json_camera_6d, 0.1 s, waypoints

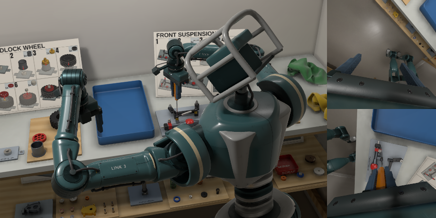R 52 -59 1896, 4 82 57, -58 -45 68, 20. L -252 85 1458, 4 81 58, 79 -38 49, 110. Base. Camera 1213, -3 -81 -58
{"right": {"position": [0.052, -0.059, 1.896], "rotation": [-0.816, 0.355, -0.456, -0.576, -0.453, 0.680], "gripper": 0.020}, "left": {"position": [-0.252, 0.085, 1.458], "rotation": [-0.616, -0.439, 0.654, 0.787, -0.381, 0.486], "gripper": 0.110}, "base": [0.000, 0.000, 0.000]}

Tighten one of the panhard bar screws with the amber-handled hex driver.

{"right": {"position": [0.054, -0.059, 1.895], "rotation": [-0.026, 0.578, -0.815, -0.999, 0.014, 0.042], "gripper": 0.016}, "left": {"position": [-0.251, 0.085, 1.458], "rotation": [-0.617, -0.439, 0.653, 0.787, -0.381, 0.486], "gripper": 0.110}, "base": [0.000, 0.000, 0.001]}
